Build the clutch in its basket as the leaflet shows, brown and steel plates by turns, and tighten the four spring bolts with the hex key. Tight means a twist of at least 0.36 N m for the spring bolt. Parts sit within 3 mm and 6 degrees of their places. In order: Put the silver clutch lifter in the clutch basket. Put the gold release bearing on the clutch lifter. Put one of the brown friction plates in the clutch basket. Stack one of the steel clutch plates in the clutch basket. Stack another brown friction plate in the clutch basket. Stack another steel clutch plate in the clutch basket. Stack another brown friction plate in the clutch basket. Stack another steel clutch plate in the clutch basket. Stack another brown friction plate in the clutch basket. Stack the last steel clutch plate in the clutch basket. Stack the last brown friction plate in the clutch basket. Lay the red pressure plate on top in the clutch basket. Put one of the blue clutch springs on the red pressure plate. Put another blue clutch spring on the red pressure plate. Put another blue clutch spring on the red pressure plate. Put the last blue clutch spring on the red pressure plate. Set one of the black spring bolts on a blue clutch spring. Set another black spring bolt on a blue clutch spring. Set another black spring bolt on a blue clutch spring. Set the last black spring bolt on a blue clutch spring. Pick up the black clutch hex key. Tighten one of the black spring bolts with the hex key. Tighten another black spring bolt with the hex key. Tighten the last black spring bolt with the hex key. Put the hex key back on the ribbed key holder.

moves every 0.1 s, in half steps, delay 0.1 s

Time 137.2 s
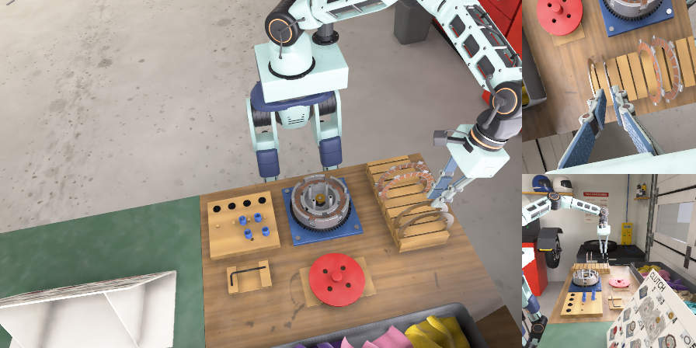C551 R572686375471596494487503599014e567599456

R500514500e506508504
hold
hold
hold
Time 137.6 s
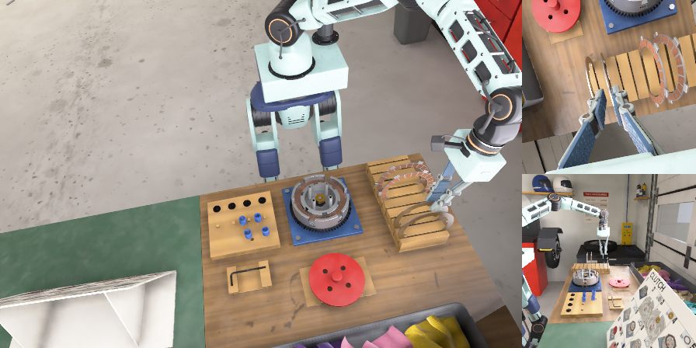C551 R572688375472596494487503599014e568601456

R500502500500500500486
hold
hold
hold
hold
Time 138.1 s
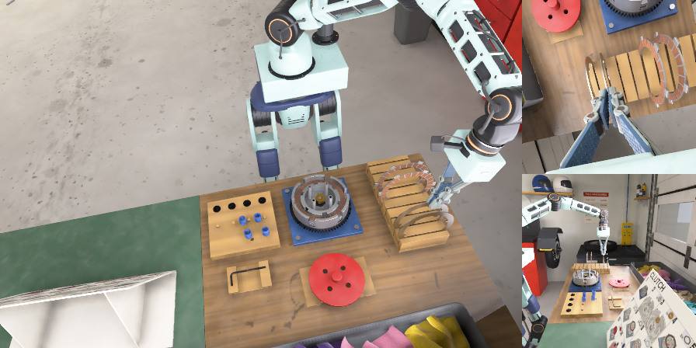C551 R572688375472596494487503599002e568601456

hold
hold
R500484500
R498462500
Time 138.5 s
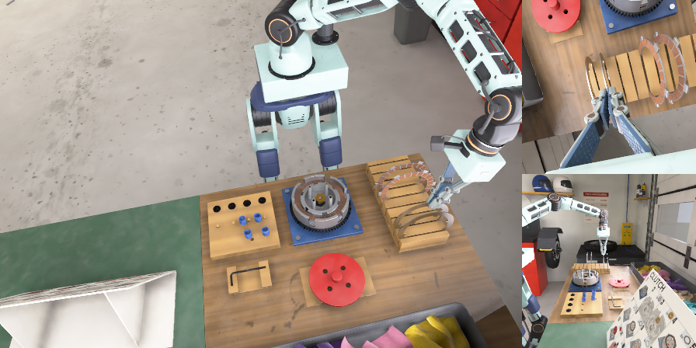C551 R572689375472596494487503599001e568601456

R498428500
R500396500
R500376500
R498376500
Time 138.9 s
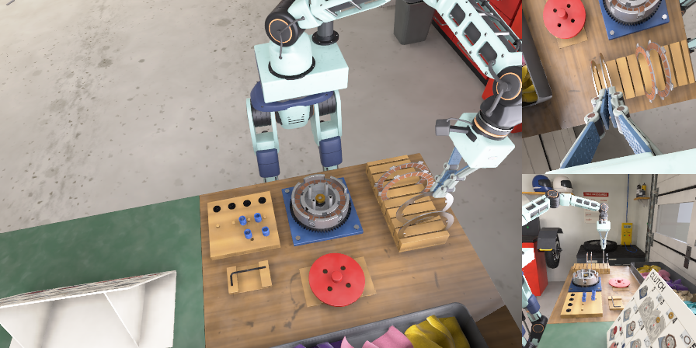C551 R572674375473596493487503599001e566595457

R496390496
R490410490
R488436484
R488464484
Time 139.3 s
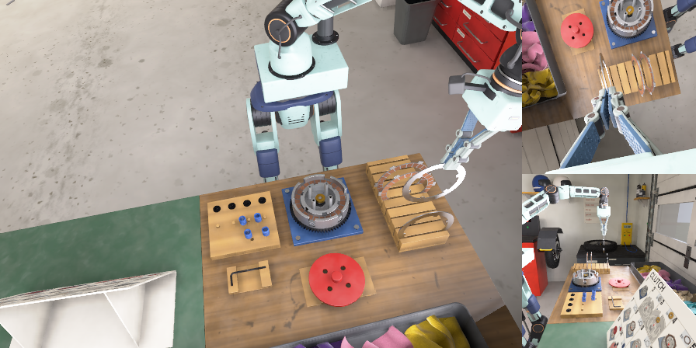C551 R571650374472596493487503599001e559589455

R492484490
hold
hold
hold
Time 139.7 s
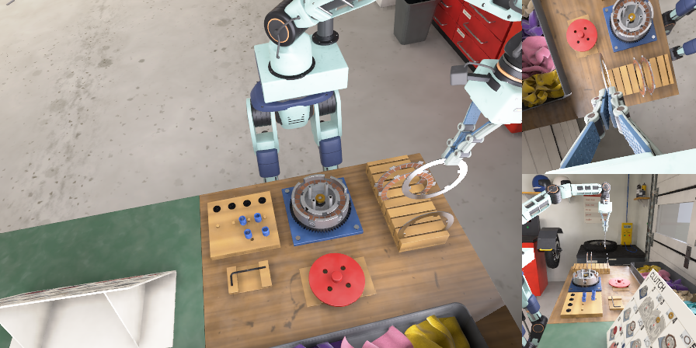C551 R569644372472596494487503599001e557590451

R486502496496496496500
R470504493490490490500e499456546
R450506493484484484500
R434510492478478479500
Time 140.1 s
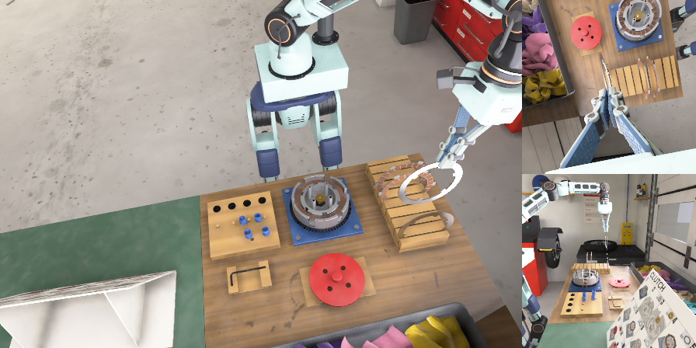C551 R565646371478597488482508598001e557585456

R420518492475474473500
R414520492473472471500
R414524498473470471500
R416528506473470471500
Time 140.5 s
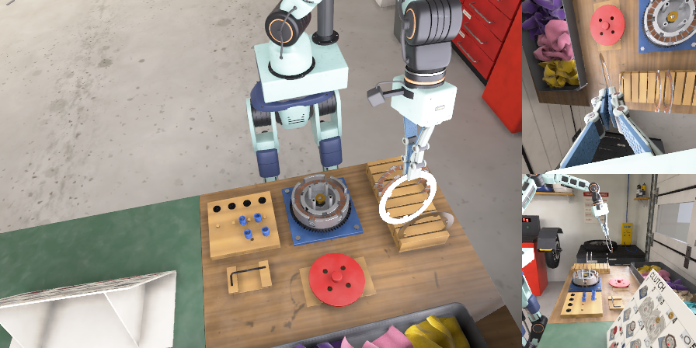C551 R547651368502594467467532589001e544566471

R422526512475474473500
R426524516477474475500
R432526518479476475500
R433528522479476475500
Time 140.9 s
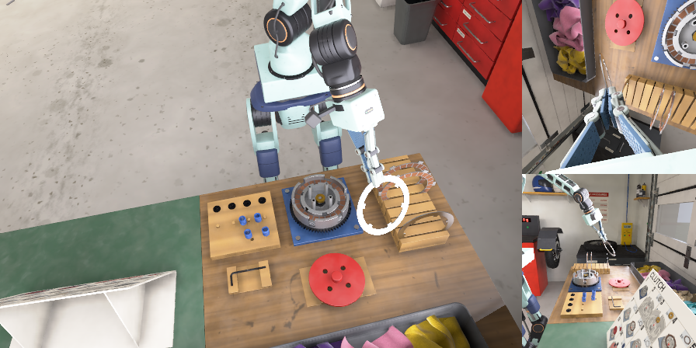C551 R531659370529583453460555573001e519554476

R437528527479476477500e461500477
R435534532477474475500
R433538534475472473500
R429542542473470473500
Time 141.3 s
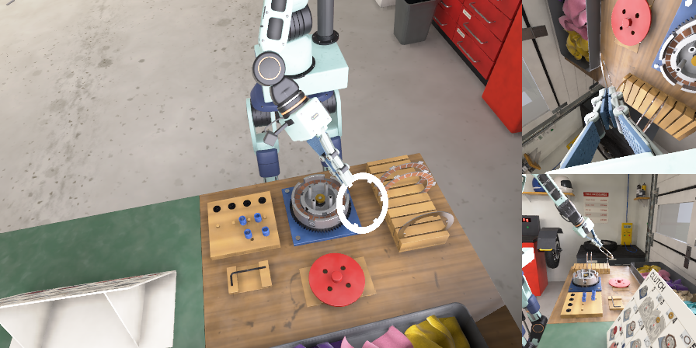C551 R517667375553567448461574554001e508554471

R431544552471470471500
R433546560473470471500
R434548566473470471500
R438552571473470471500
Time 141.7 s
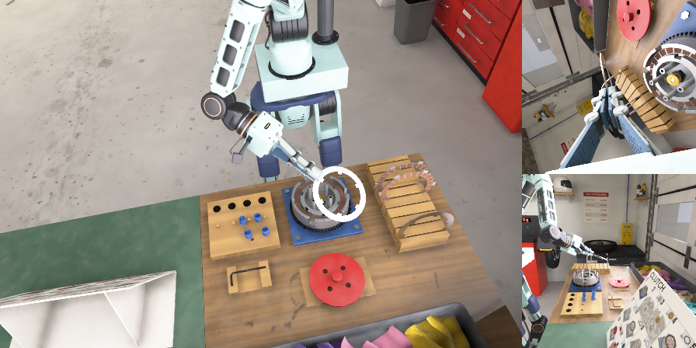C551 R503677386576541450469591528001e497567446

R442560571475472471500e374616427
R459570553482480480500e381600459
R477576527490490490500e412578480
R494566510e452558485
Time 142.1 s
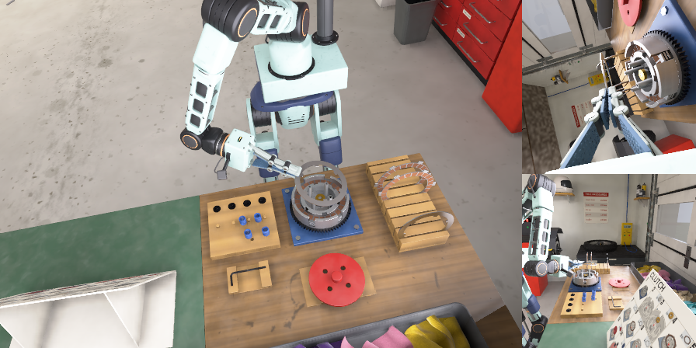C551 R493690397590518460484598509001e471590430

R500552504
R500532500
R500522500
hold
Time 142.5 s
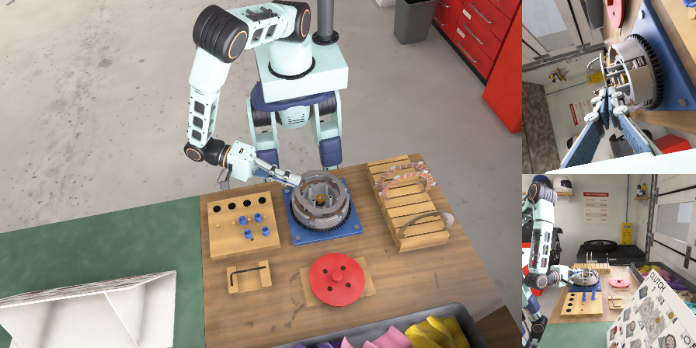C551 R493701398590518460484598508001e464601427

hold
R500500500
hold
hold
R500504500
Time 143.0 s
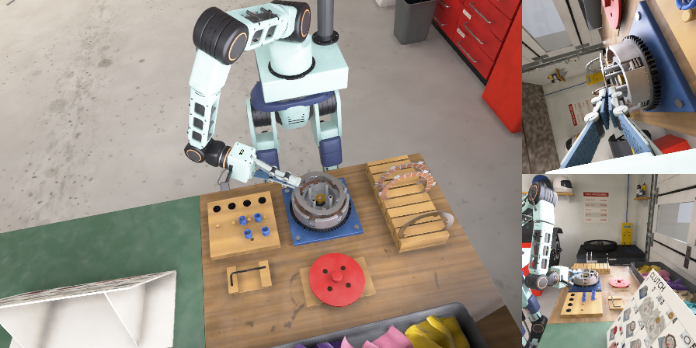C551 R493702398590518460483598508001e463602427

R500510502
R500514500
R500512500
R500510500
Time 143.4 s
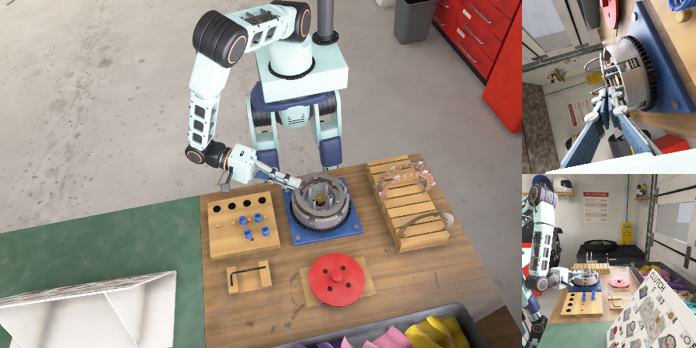C551 R493703398590518460484598508001e463603426

R500510500
hold
R502504498
hold
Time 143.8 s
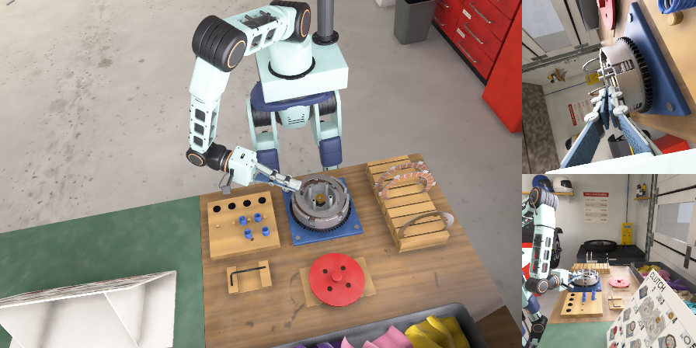C551 R493705398590518460484598508001e462605426

hold
hold
R500500500500500500514
hold
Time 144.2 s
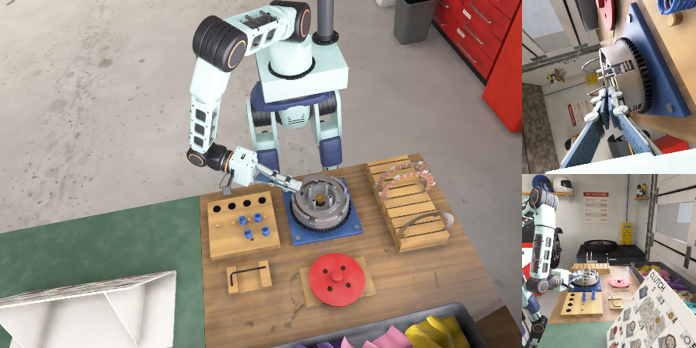C551 R493706398590518460483598508001e462605426

R500500500500500500506
R496500502
R490498506
R480494510
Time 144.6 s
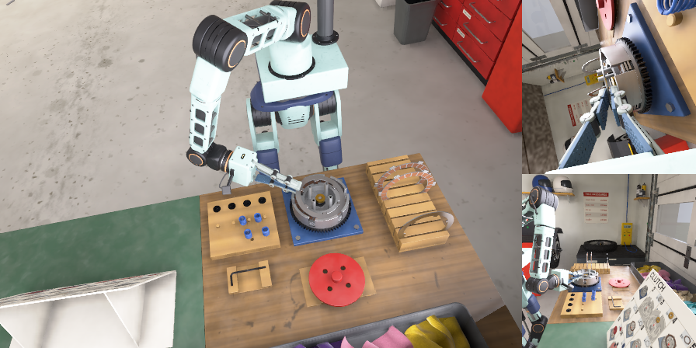C551 R493706398590519460483598508006e462605426

R474492511
R478478509
R486460504
R506440482506504504500e538436515
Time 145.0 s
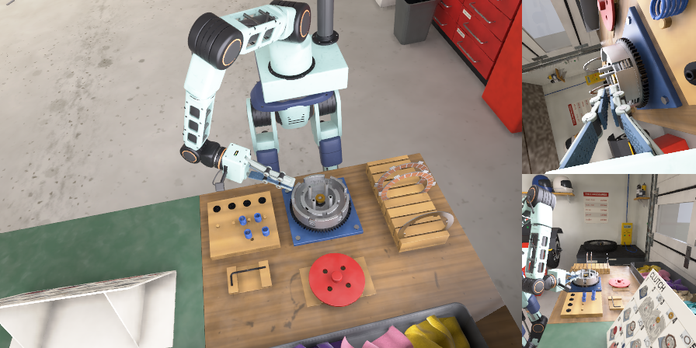C551 R488703400590518460483598508007e460603428

R531430453514510510507
R556444425522516517500
R566462410528522521500
R572472410531526525500
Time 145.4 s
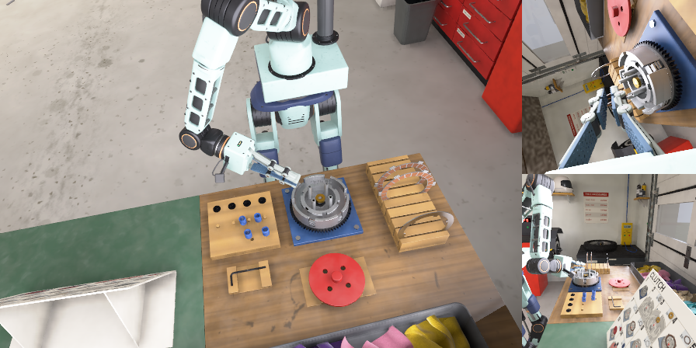C551 R493690391585529456477595519014e474586432

R574474418533526527500
R578476432535528527500
R579478448535528527500
R581478466533528527500
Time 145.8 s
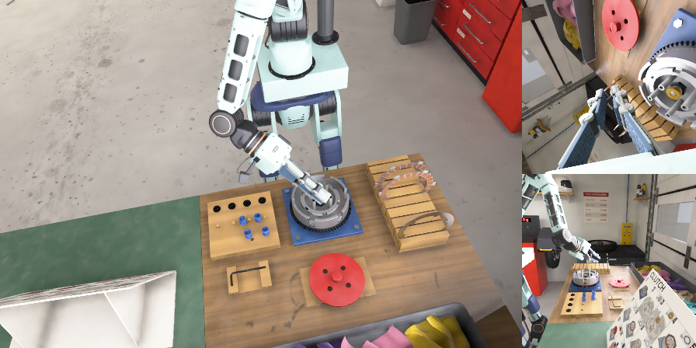C551 R508684375568556453466581547014e497568444

R583480480533528529500
R582482496533526527500e570472564
R576484510529526525500
R577486524529526525500
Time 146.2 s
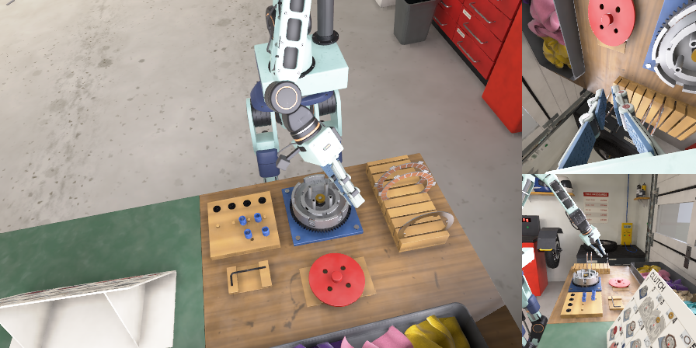C551 R526680372545579459464558573014e513560459

R579488536529526525500
R579492550531526525500
R582494566533526525500e587518540
R586494582533526527500
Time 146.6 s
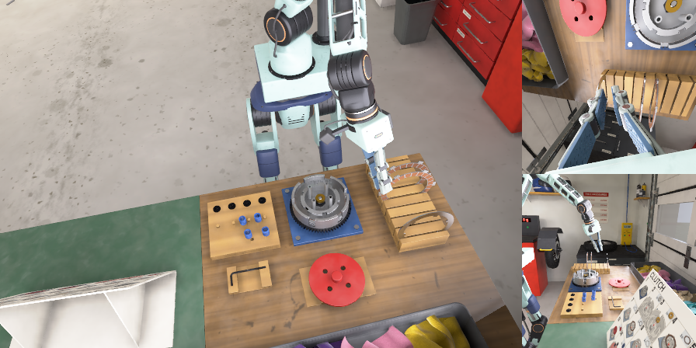C551 R543676381522593472471534589014e528559469

R584498594533526525500
R568516586528522521500
R545546561520514514500
R525562537512508508500
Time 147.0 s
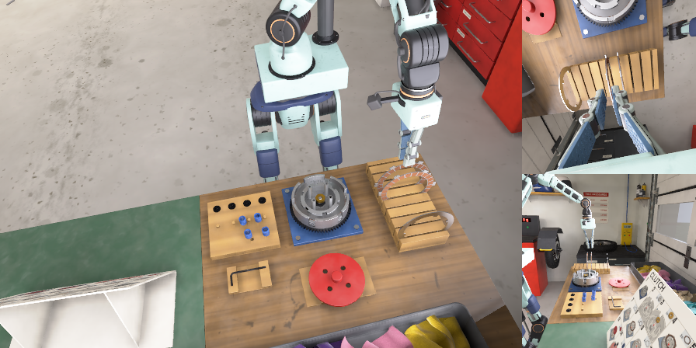C551 R560675400501600491484509598014e544564477

R510556514506504502500
R500540504
R498526500
R500516500
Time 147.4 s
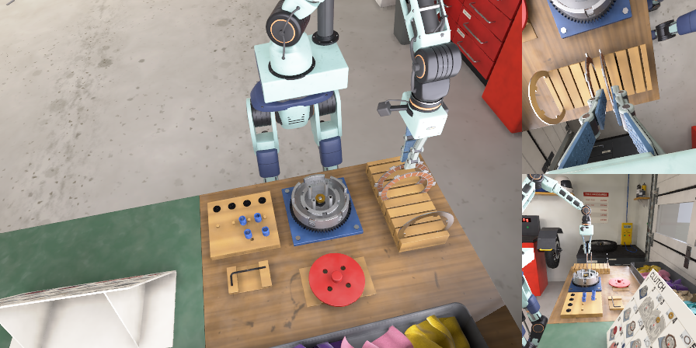C551 R563686404497600497488503599014e551569475

hold
hold
hold
R500500500500500500487
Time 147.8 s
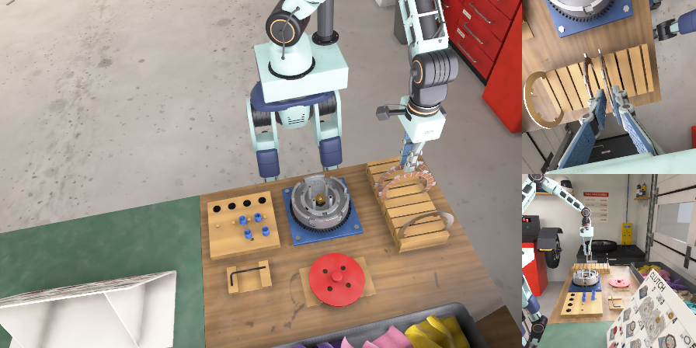C551 R563688404498600497488503599014e551570474

hold
hold
hold
hold
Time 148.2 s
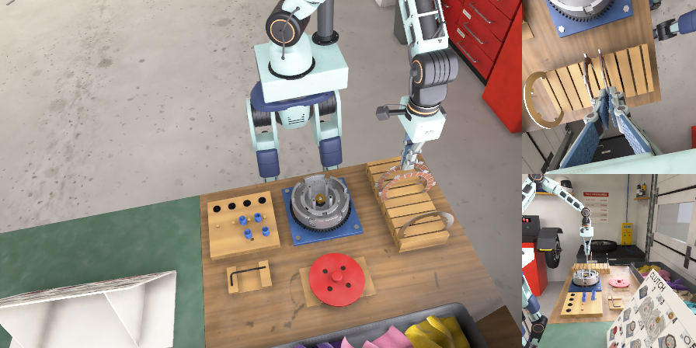C551 R563688404498600497488503599003e551570474

hold
R500488500
R500466502
R500432502
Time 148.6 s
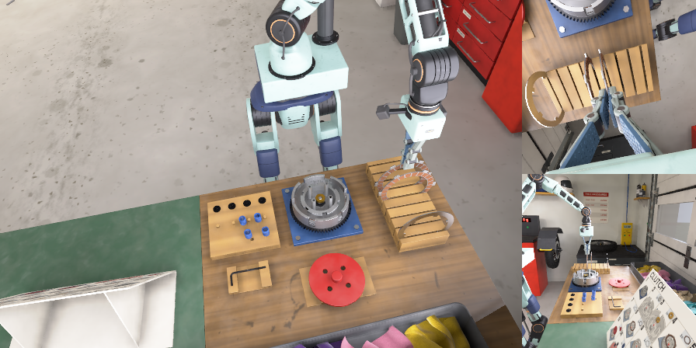C551 R563686404498600497488503599002e551570474

R502400500
R502378500e467468529
R498374500e467472527
R496390494
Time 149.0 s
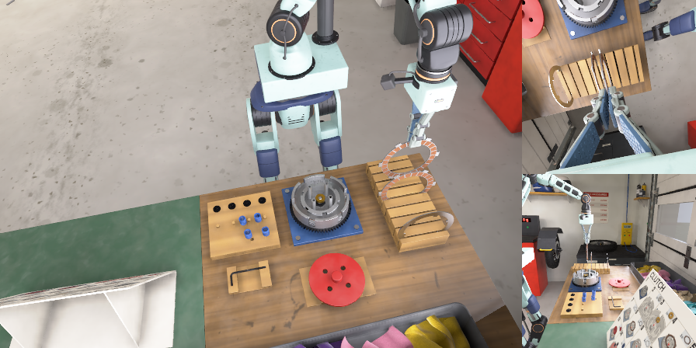C551 R563663405498600496488503599002e544563480

R490406486
R488432484
R488462486
R492480488
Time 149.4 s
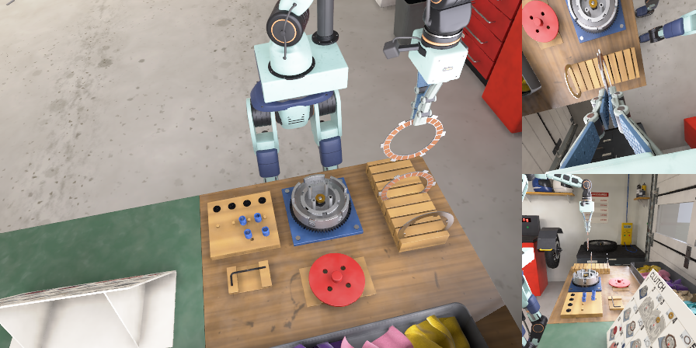C551 R561645402498600497488503599002e539560482

hold
hold
hold
R488504484494496496500
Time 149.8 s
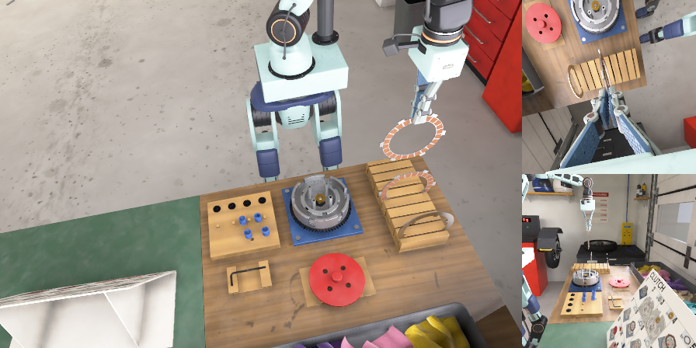C551 R561644401498600497488503599002e538560481

R473508465488490490500
R451514443480484484500
R436520426472480479500
R424524420467476475500
